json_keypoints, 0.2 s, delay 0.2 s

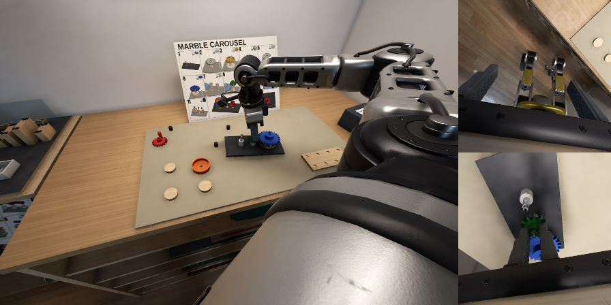R 344 -434 863, -12 -14 -98, 74 -68 0, 16. L 317 129 1114, 0 0 -100, 0 -100 0, 110. Base. Head -46 46. Camera 96 -58 1229, 49 -50 -72, -72 -70 0
{"right": {"points": [358.9, -417.7, 981.1, 330.5, -421.7, 863.2, 357.3, -446.2, 863.2]}, "left": {"points": [316.6, 128.6, 1234.0, 316.6, 63.5, 1114.1, 316.6, 193.5, 1114.0]}, "base": [0.0, 0.0, 0.000], "head": [-0.798, 0.798]}

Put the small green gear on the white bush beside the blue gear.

{"right": {"points": [358.9, -417.8, 979.9, 326.3, -417.7, 861.9, 361.9, -450.3, 861.9]}, "left": {"points": [316.6, 128.5, 1234.0, 316.6, 63.5, 1114.0, 316.7, 193.5, 1113.9]}}
